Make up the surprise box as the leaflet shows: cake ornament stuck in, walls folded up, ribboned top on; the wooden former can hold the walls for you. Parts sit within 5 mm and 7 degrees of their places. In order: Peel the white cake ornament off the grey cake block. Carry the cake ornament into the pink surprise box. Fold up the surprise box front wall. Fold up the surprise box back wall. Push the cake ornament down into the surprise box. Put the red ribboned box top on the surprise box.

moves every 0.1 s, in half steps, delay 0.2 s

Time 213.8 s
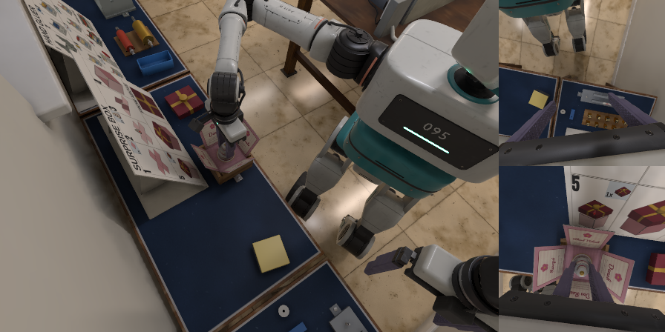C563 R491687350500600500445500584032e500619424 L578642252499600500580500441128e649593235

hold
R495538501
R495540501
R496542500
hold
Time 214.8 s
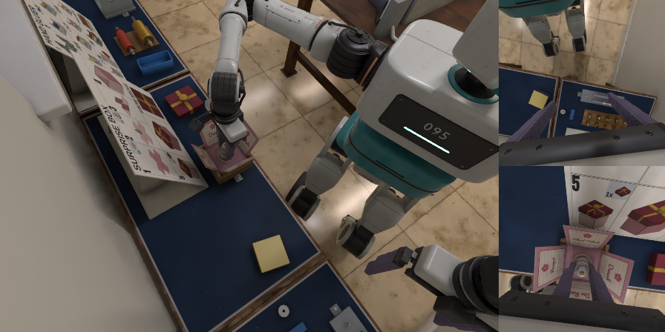C563 R491687350500600500445500584032e500619424 L578643252499600500580500441128e649593235

R496512500
R496504500
R496498500
R496494500
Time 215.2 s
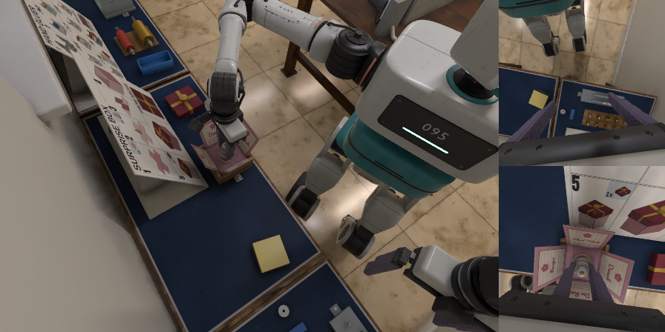C563 R491687350500600500445500584032e500619424 L578643252500600500580500441128e649593235

R497494501
R498494499
R498494499
R498496499
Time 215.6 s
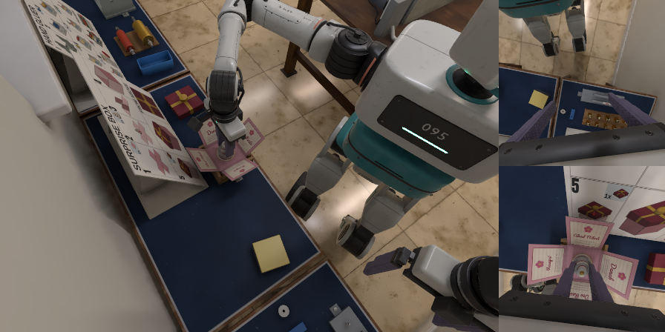C563 R491685350500600500445500584032e500619424 L577642252500600500580500441128e649593236

R500496500
R500494500
hold
hold
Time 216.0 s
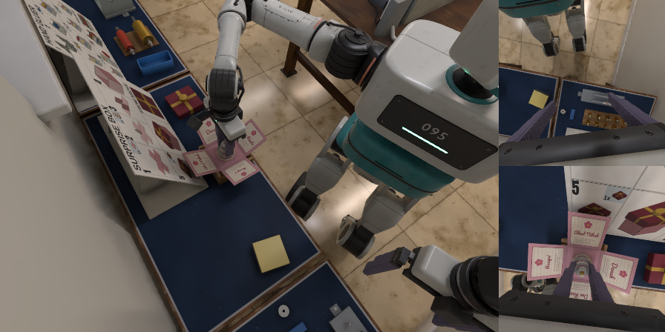C563 R491684350500600500445500584032e500619424 L577642252500600500580500441128e649593235

hold
R500496500
R498490499
R498484499
R501482498
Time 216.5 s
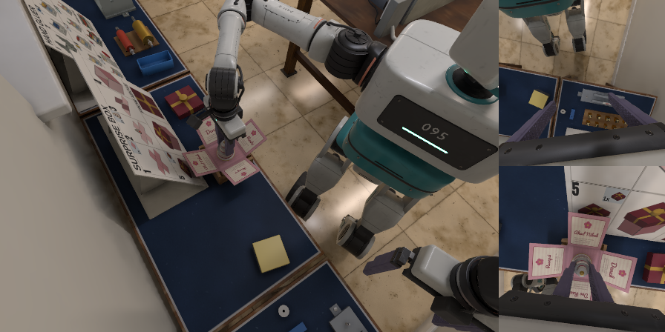C563 R490682350500600500445500584032e500619424 L577643252500600500580500441128e649593235

R503484499
R502488501
hold
R499502502
